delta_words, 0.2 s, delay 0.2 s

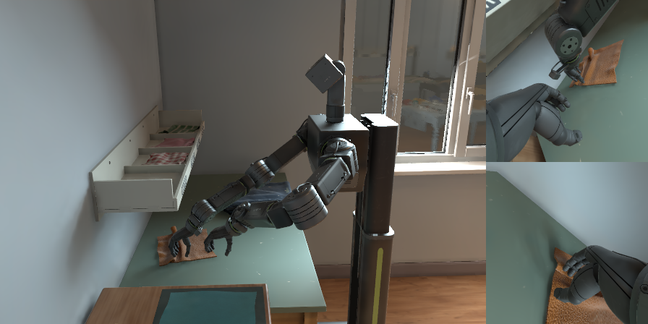R -256 834 1449, -1 100 0, -99 -1 14, 32, tips 13 18 105, 18 64 106, 3 62 105, -11 61 102, -23 63 92. L -99 745 1315, -13 99 6, 89 14 -43, 44, tips 12 -11 104, 18 -67 105, 3 -68 105, -11 -68 102, -23 -70 92. Base. Camera 867, -1 31 95, 100 2 0

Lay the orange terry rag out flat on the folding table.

R right 11 up 44 away 29 ccw 5 tipleft 1 close 1t500500500i500497499m500499500r500500500l500500500 L right 0 close 1t500500500i500500500m500500500r500500500 B500500500
